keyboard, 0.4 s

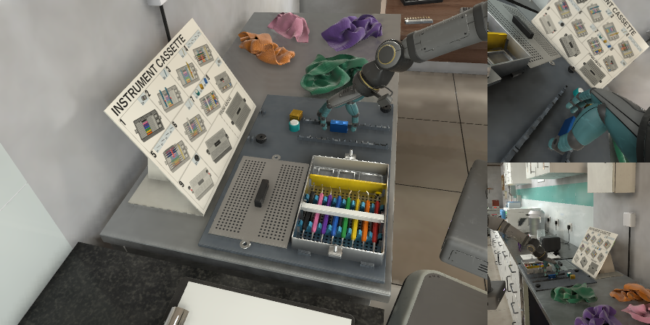R 175 605 779, 0 100 -2, -96 0 29, 58, tips 12 4 105, 18 74 105, 3 75 106. Base. Camera 642, -7 67 74, 99 11 0

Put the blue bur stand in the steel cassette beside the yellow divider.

> d3 r11 w7 k14 j5
